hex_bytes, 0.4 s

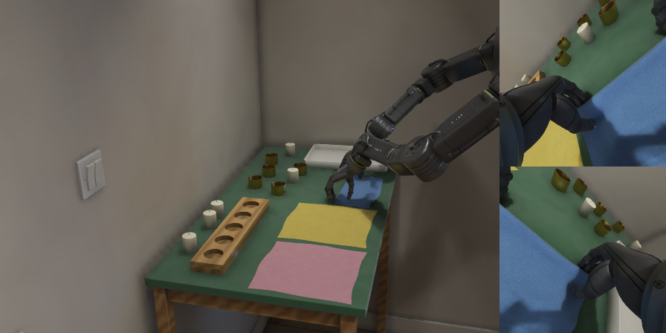R 332 732 1840, 3 100 -1, -93 3 38, 36, tips 13 15 104, 17 64 105, 3 64 106, -11 65 102, -24 66 91. L 263 732 1665, 3 100 -1, 93 -3 -37, 37, tips 13 -14 104, 17 -64 105, 3 -64 105, -11 -64 102, -23 -66 92. Base. Camera 749, -2 35 94, 100 5 0

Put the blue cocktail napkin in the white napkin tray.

8087FB8398008008008C58008008008008008008008008008008008008008008008057FB83E8008008008A5800800800800800800800800800800800800800800800800800800
